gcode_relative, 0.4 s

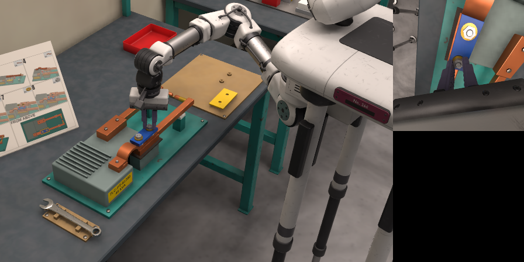R 584 270 988, 0 1 -100, 76 65 0, 16. Base. Camera -378 1173 2044, 50 -59 -63, -73 -68 5

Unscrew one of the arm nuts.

G91 G1 X0.3 Y-0.1 Z0.0 A0.0 B-0.5 C47.3 S0.0
